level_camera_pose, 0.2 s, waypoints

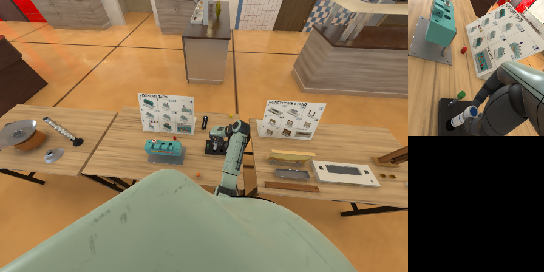R 78 768 487, 0 100 1, -78 0 62, 8, tips 20 35 148, 21 73 149, 8 53 86, -14 48 77. Base. Head 53 55. Camera 902, 0 82 57, 100 0 0
R520692372500600501422500562008t500500500i500500500m500500500r500500500 B500500500 E500500

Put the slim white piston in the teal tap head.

R517680372500600501421500561000t501514496i501488496m500500496r500500496 E499500
